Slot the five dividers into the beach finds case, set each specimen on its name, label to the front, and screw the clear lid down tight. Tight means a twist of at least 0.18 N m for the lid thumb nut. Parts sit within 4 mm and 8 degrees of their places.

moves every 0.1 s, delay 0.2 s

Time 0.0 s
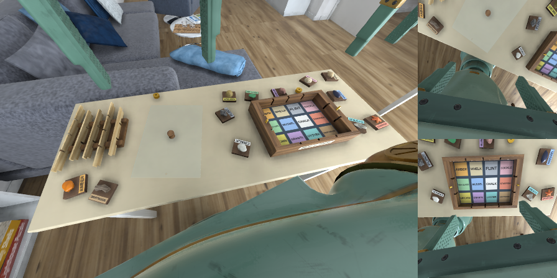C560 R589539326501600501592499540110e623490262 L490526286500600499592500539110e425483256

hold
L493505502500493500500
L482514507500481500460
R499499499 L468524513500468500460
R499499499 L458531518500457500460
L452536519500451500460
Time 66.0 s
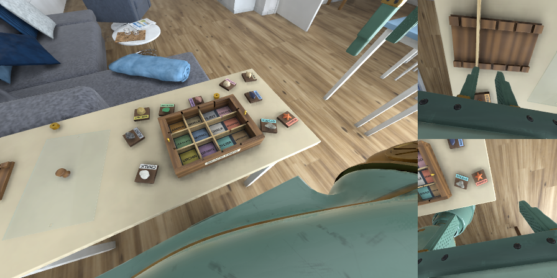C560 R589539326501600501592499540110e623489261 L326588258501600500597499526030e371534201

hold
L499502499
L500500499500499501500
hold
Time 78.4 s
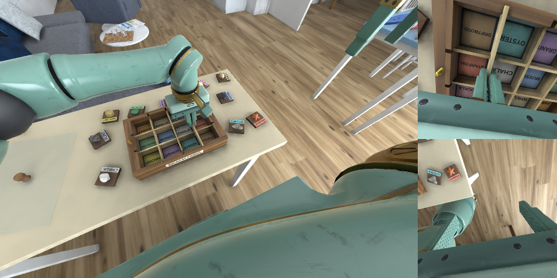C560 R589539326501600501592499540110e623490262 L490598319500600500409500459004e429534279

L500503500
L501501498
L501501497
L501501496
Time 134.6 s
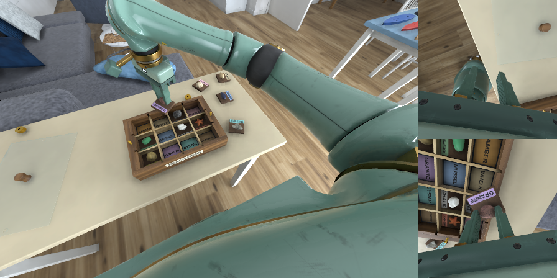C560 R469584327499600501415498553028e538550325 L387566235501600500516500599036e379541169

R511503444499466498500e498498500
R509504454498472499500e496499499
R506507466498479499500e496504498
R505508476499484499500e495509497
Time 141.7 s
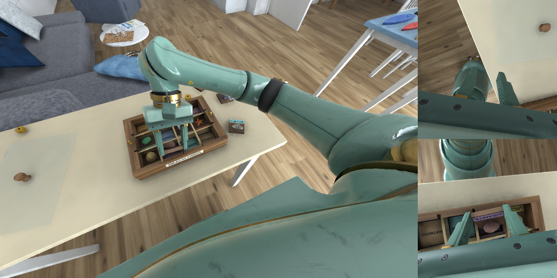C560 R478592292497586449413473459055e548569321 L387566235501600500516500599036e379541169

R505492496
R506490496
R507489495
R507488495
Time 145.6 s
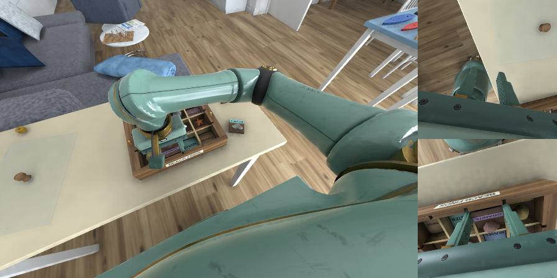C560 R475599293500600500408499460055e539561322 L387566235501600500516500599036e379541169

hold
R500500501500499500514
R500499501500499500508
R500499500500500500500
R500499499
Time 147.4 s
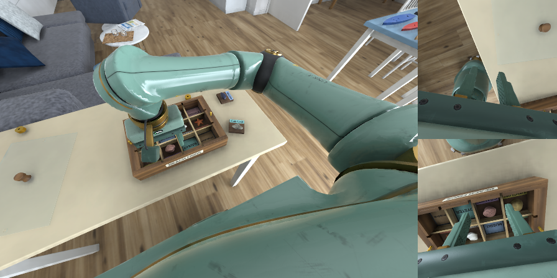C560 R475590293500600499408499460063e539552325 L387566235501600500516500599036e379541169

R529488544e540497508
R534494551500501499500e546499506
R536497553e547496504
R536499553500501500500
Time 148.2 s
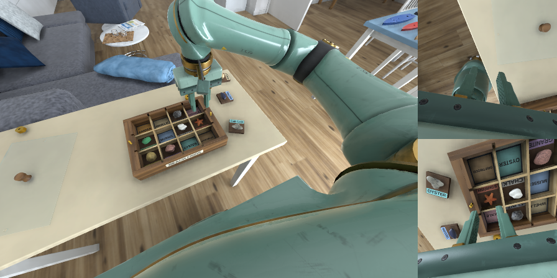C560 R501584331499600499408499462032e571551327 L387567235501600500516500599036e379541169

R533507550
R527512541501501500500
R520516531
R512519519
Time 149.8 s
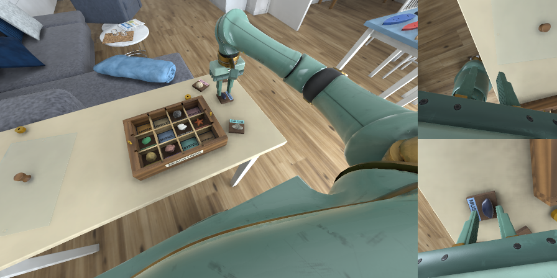C560 R520604361500600500406500467032e579564322 L387566235501600500516500599036e379541169

hold
hold
hold
R500499499500500501468
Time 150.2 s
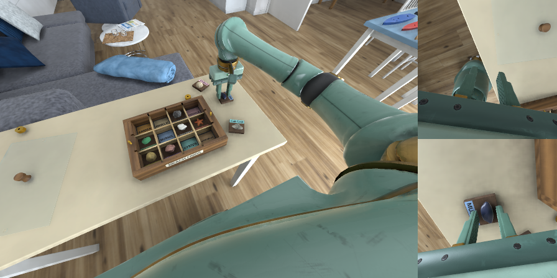C560 R520606361500600500406500467032e578565321 L387566235501600500516500599036e379541169

hold
hold
hold
R501497500
R501492500
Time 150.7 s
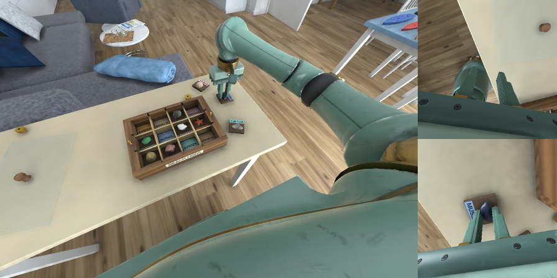C560 R520606361500600500406499467019e579565321 L387566235501600500516500599036e379541169

R500485500
R500478499
R501479499
R501488499
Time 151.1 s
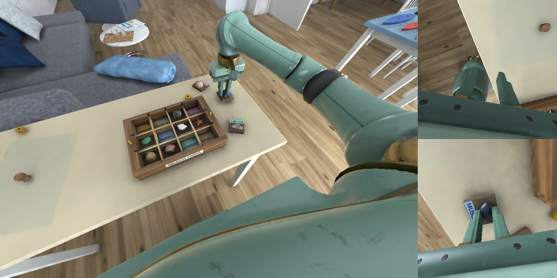C560 R520600361499600500406499467019e579562323 L387566235501600500516500599036e379541169

hold
R500500500
hold
R498491497500505499500
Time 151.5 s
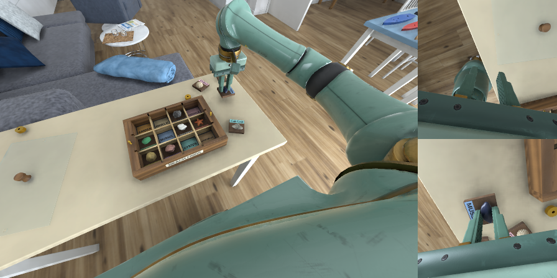C560 R520598361499600500406499467019e580560323 L387566235501600500516500599036e379541169

R494477493500513499500
R483468483500522500500
R469471470500529501500
R458480460500534500500
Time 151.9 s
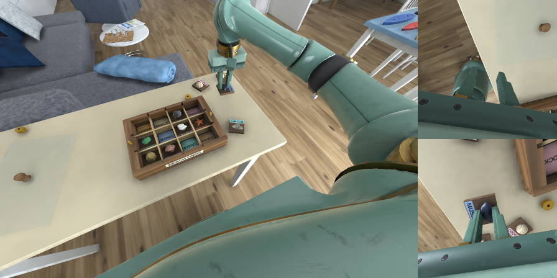C560 R517590358500600500401500484019e579553325 L387566235500600500516500599036e379541169

R453489455499537500500e469480508
R450495453499538500500
R450499452499537501500
R450500452500537501500
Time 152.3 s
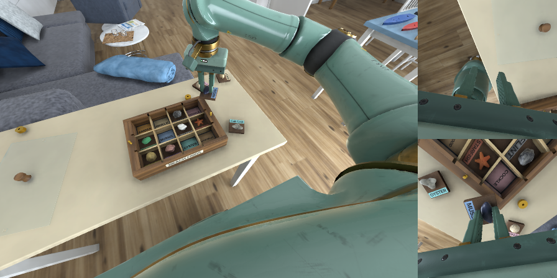C560 R497584340501600500407500536019e567543329 L387566235500600500516500599036e379541169

R451501453500537501500
R455502458500534501500
R462503465500528501500e460492493
R471505473500522501500
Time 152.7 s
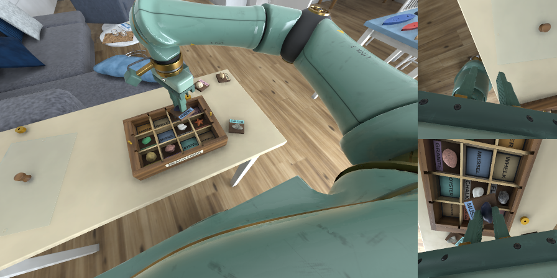C560 R477584322501600501437500578019e548535329 L387567235500600500516500599036e379541169

R479508481499517501500
R487507488499511501500
R494504494
hold
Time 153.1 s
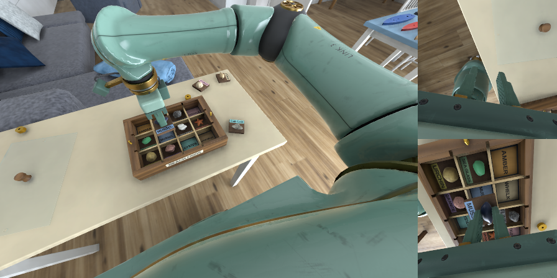C560 R467587313500600500460500591019e537534326 L387567235501600500516500599036e379541169

hold
R501499500
R501503501503500499500
R501511502508500497500
R501517502509500497500
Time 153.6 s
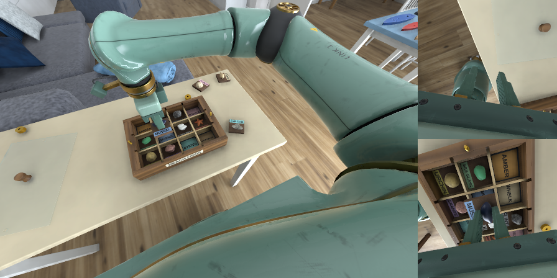C560 R466588313500600500460500592019e537535326 L387567235501600500516500599036e379541169

R501518500
R500514498
R499507495
R499504495498500501500
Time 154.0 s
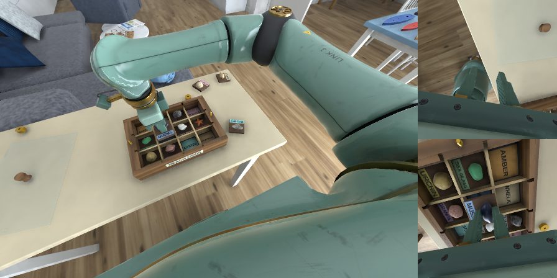C560 R467595313504600509460493592019e535537325 L387567235501600500516500599036e379541169

R499506498493500503500
R501510500491500503500
R501513500494500502500
R500512500
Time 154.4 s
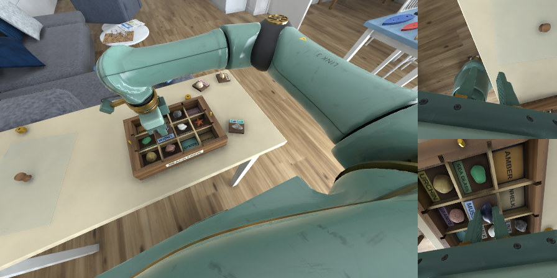C560 R466598312501600503461498592019e537541326 L387567235501600500516500599036e379541169

R500510500
R501507500
hold
hold
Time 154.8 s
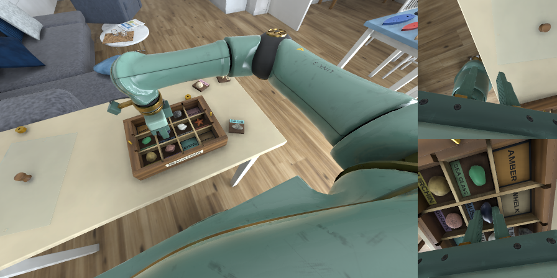C560 R466603312500600500461500592019e537545326 L387567235501600500516500599036e379541169

R501502500500500500514
R501502500500500500504
hold
hold
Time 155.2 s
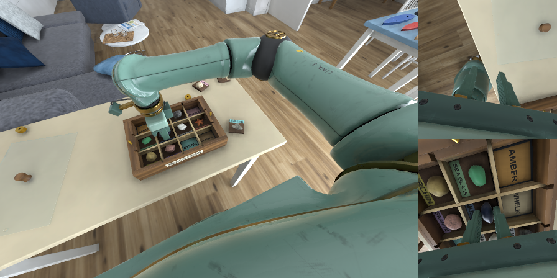C560 R467603312500600500461500592023e537545326 L387567235501600500516500599036e379541169

hold
R500497499
R500495499
R500491499
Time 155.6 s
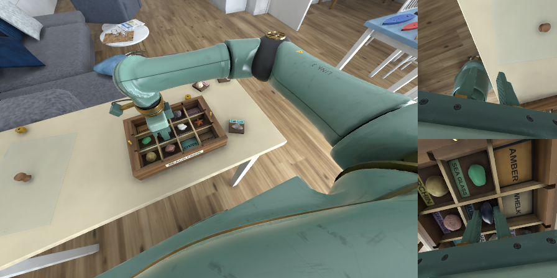C560 R467603312500600500461500592023e537545326 L387567235501600500516500599036e379541169

R501487499
R501484500
R502483500
R506478501500504500500
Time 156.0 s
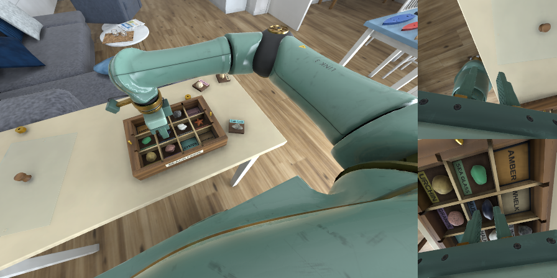C560 R467598312500600500461500592023e538542326 L387567235501600500516500599036e379541169

R514473502500508500517
R531473504500512500500e529479507
R548478507500516499500e545481508
R560486510500518499500e559486507
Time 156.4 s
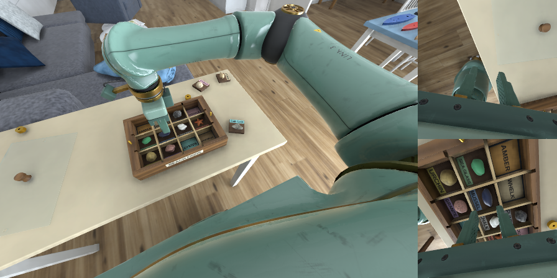C560 R473588313499600500470500595040e544533328 L387567235501600500516500599036e379541169

R564493510500518499500
R566498510499518499500
R565501509499518500500
R563505509499518500500
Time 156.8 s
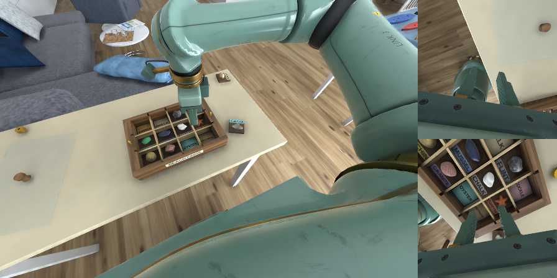C560 R499584317499600501496499600040e570529329 L387566235501600500516500599036e379541169

R559509508499517499500
R548514507499515499500
R536518505500512499500
R523520503500509499500
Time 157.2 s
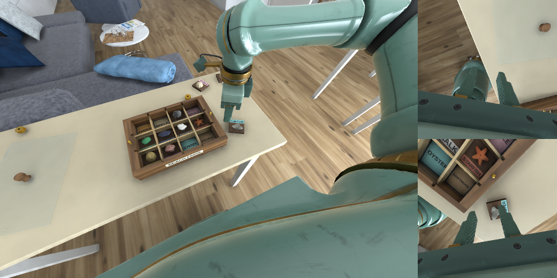C560 R522587321499600500520500598040e595531321 L387566235501600500516500599036e379541169

R512519501500507499500
R505512500
hold
hold
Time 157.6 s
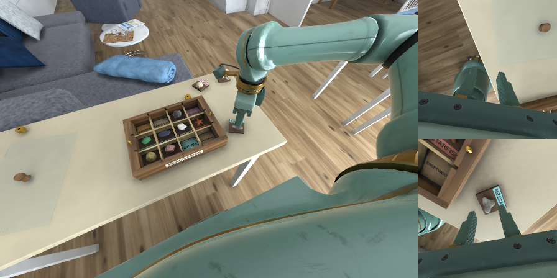C560 R529595321500600500530500595040e601535318 L387566235501600500516500599036e379541169

hold
R500510502
R500520503
R500522502
R500518500
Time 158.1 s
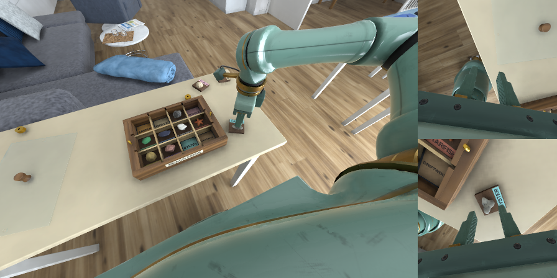C560 R529598322500600500530500595040e601537318 L387566235501600500516500599036e379541169

R500514499500501501500
R500510499
R500505500500500500500
hold
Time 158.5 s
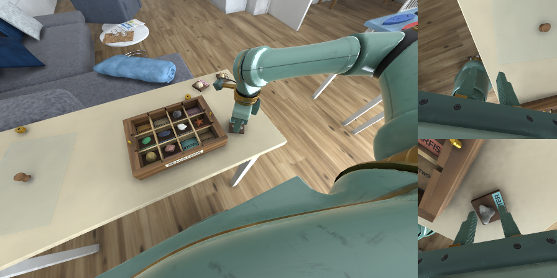C560 R529605322500600500531500595040e601541318 L387566235501600500516500599036e379541169

hold
hold
R500500499500500500495
hold
R500500500500500500495
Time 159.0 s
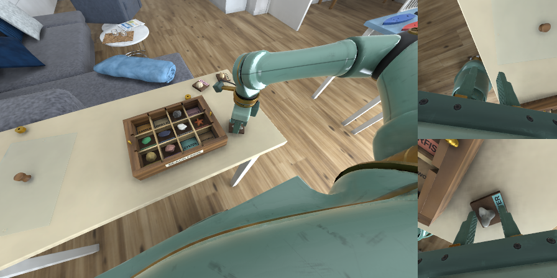C560 R529606322500600500530500595040e601541318 L387566235501600500516500599036e379541169

R500499500
R500499500500500500495
hold
R500500500500500500495
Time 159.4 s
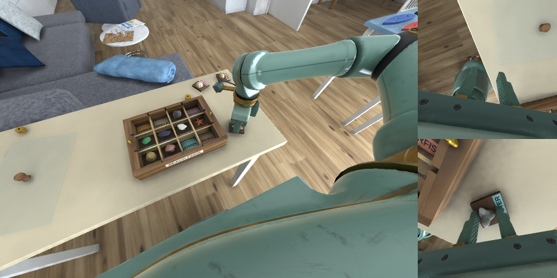C560 R529606322500600500530500595027e600541318 L387566235501600500516500599036e379541169

hold
R501497499
R501492499
R500485500
R500478500
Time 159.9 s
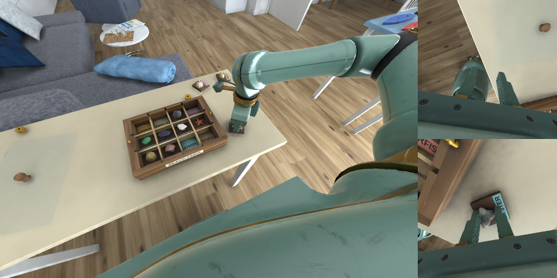C560 R529605322500600500530500595027e601540318 L387566235501600500516500599036e379541169

R501479500
R501489499
hold
hold
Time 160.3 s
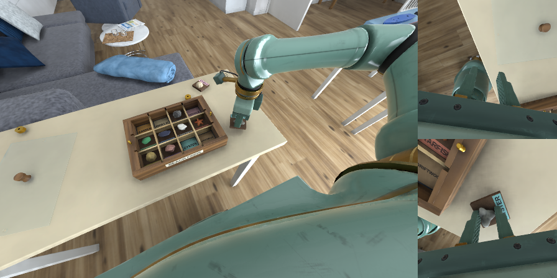C560 R529597322500600500530500595027e601536318 L387566235501600500516500599036e379541169

hold
R498487498499479500500
R495476497497458500500
R491475494496449499500
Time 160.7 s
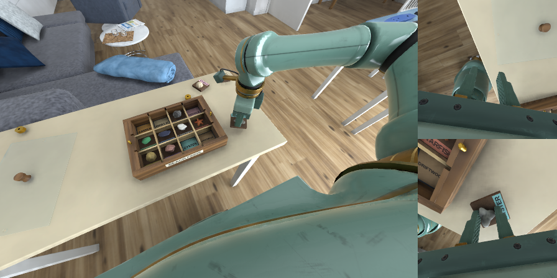C560 R529596322500600499520501598027e601536318 L387566235501600500516500599036e379541169

R488480492496448497500
R485485491497448497500
R482488490497448497500
R481492489497448496500
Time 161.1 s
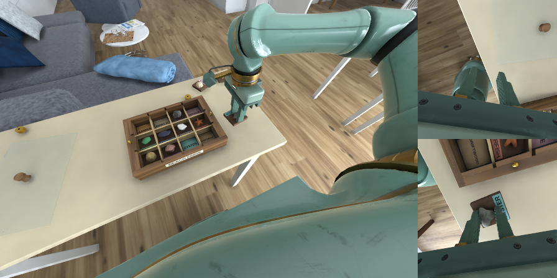C560 R524587319505600495447506585027e594534322 L387566235500600500516500599036e379541169

R480494489498449496500
R480496489500449496500
R480497490500449496500e465508508
R479498490501448496500e465511506
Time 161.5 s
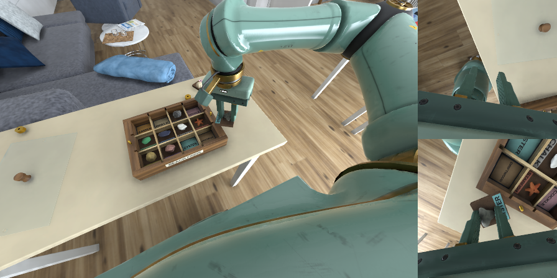C560 R515584315513599499404513525027e579534327 L387566235500600500516500599036e379541169

R478500490502449496500e466509504
R477500490503448496500e468503503
R477499491503448497500e471499501
R477499491503449497500e477503501
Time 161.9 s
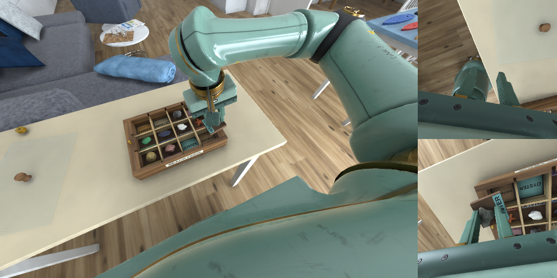C560 R506584311515598513414519452027e565537329 L387567236500600500516500599036e379541169

R477500490503449498500e479509499
R475501489504448499500e482517498
R475501489504449500500e486521498
R478501490503455501500
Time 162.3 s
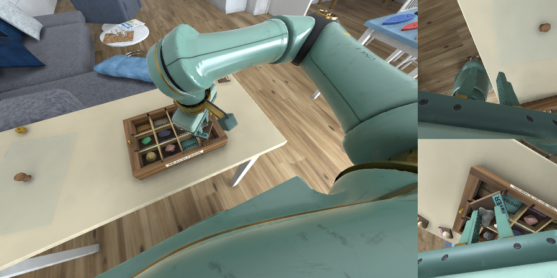C560 R496584307503597525472525407027e555540329 L387567235500600500516500599036e379541169

R483502492503464501500
R490501495502479501500e497515497
hold
R500500499500499500500
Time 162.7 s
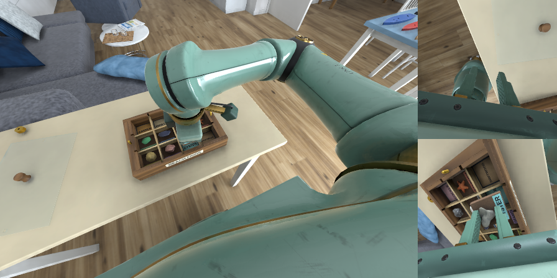C560 R488585303489596527521529407027e552549328 L387566235501600500516500599036e379541169

hold
hold
hold
R498511501498499503500
R496522502497498506500
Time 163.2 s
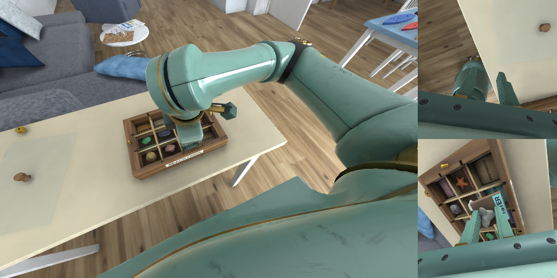C560 R488585303488596527522529407027e552549328 L387566235501600500516500599036e379541169

R497523502498498506500
R499517500
R502509499
R505504499500501499500
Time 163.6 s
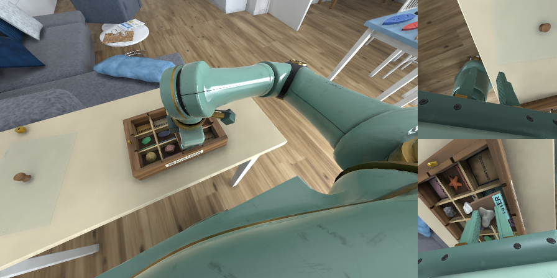C560 R487593304482595524522527406027e556564324 L387566235501600500516500599036e379541169

R504506500501502496500
R501510499503502494500
R498513499
R498513499
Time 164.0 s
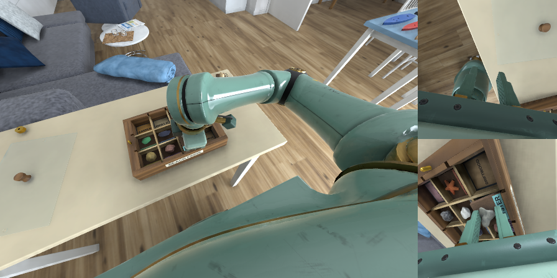C560 R488596304486596525522528406027e555563324 L387566235500600500516500599036e379541169

R500509499
R500503499500500500500
hold
R500499500
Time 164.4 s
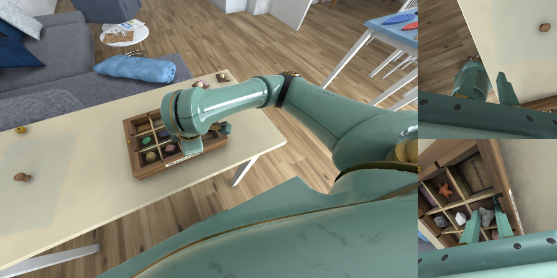C560 R488601304488596527522529407027e555566323 L387566235501600500516500599036e379541169

R500499500500500500515
R500499500500500500508
hold
R501501498
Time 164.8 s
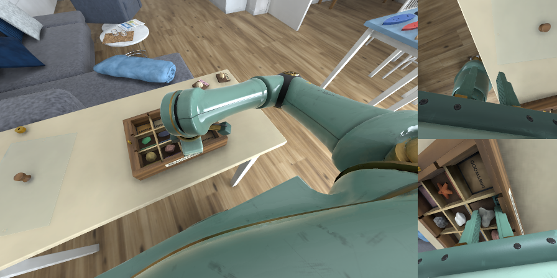C560 R487600304488595527522529407038e555565323 L387566235501600500516500599036e379541169

R501499499
R501494499e499497501
R501487499
R501482499
